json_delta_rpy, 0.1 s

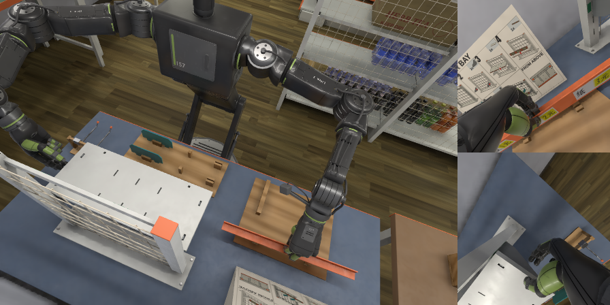R 547 -206 991, 1 92 -39, 4 -39 -92, 30, tips 15 24 124, 23 69 126, 6 69 126, -10 40 66, -22 40 59. L 484 504 898, -1 0 -100, -100 -1 1, 0, tips 15 -39 124, 23 -52 125, 5 -52 124, -10 -42 56, -22 -41 51. Base. Camera 734 313 1632, -55 -11 -83, -36 93 11

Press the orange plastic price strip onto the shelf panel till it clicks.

{"right": {"grip": 0.32}, "left": {"position": {"x": -2.5, "y": -0.9, "z": 10.0}, "rotation": {"roll": 0.1, "pitch": -0.2, "yaw": -0.3}}}
